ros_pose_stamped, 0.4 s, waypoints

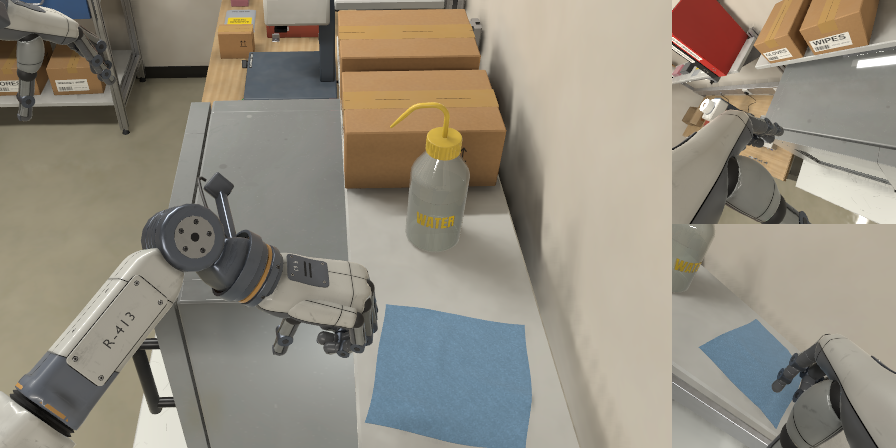R 431 -517 1528, 15 -20 -97, 73 -63 25, 59, tips 21 -29 116, 21 57 125, 6 32 78, -8 26 83, -19 30 87. L 415 -37 1623, 0 0 -100, -100 0 0, 96, tips 15 12 123, 21 -106 124, 4 -106 125, -13 -107 122, -28 -104 102. Camera 83 -827 2124, 53 50 -68, 69 -73 0
right_pose: {position: {x: 0.4311, y: -0.5169, z: 1.5276}, orientation: {x: 0.903, y: 0.410, z: 0.029, w: 0.125}}
right_gripper: {position: 0.0586}
right_thumb: {thumb_x: 0.0214, thumb_y: -0.0288, thumb_z: 0.1155}
right_index: {index_x: 0.0209, index_y: 0.0572, index_z: 0.1251}
right_middle: {middle_x: 0.0059, middle_y: 0.0324, middle_z: 0.0780}
right_ring: {ring_x: -0.0080, ring_y: 0.0261, ring_z: 0.0826}
right_little: {little_x: -0.0185, little_y: 0.0297, little_z: 0.0866}
left_pose: {position: {x: 0.4148, y: -0.0370, z: 1.6228}, orientation: {x: -0.707, y: 0.707, z: 0.000, w: 0.000}}
left_gripper: {position: 0.0960}
left_thumb: {thumb_x: 0.0150, thumb_y: 0.0119, thumb_z: 0.1231}
left_index: {index_x: 0.0211, index_y: -0.1056, index_z: 0.1242}
left_middle: {middle_x: 0.0040, middle_y: -0.1062, middle_z: 0.1253}
left_ring: {ring_x: -0.0126, ring_y: -0.1069, ring_z: 0.1215}
left_little: {little_x: -0.0282, little_y: -0.1043, little_z: 0.1022}

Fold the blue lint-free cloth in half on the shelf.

right_pose: {position: {x: 0.4758, y: -0.5330, z: 1.4786}, orientation: {x: 0.944, y: 0.279, z: 0.043, w: 0.168}}
right_gripper: {position: 0.0601}
right_thumb: {thumb_x: 0.0219, thumb_y: -0.0293, thumb_z: 0.1150}
right_index: {index_x: 0.0208, index_y: 0.0570, index_z: 0.1251}
right_middle: {middle_x: 0.0059, middle_y: 0.0350, middle_z: 0.0727}
right_ring: {ring_x: -0.0085, ring_y: 0.0290, ring_z: 0.0743}
right_little: {little_x: -0.0165, little_y: 0.0293, little_z: 0.0792}
left_pose: {position: {x: 0.4150, y: -0.0371, z: 1.6227}, orientation: {x: -0.707, y: 0.707, z: 0.000, w: 0.000}}
